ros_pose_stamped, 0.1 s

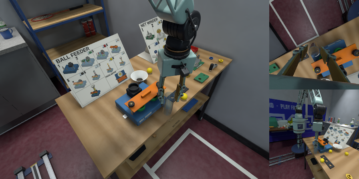R 919 -27 120, -1 0 -100, -81 58 1, 62. Base. Camera 525 -275 626, 44 57 -70, 74 -67 -8
pose: {position: {x: 0.9192, y: -0.0267, z: 0.1201}, orientation: {x: 0.456, y: -0.890, z: -0.003, w: 0.003}}
gripper: {position: 0.0622}
base: {forward: 0.0000, left: 0.0000, turn_left: 0.000}

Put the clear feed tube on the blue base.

pose: {position: {x: 0.9187, y: -0.0267, z: 0.1130}, orientation: {x: 0.456, y: -0.890, z: -0.002, w: 0.000}}
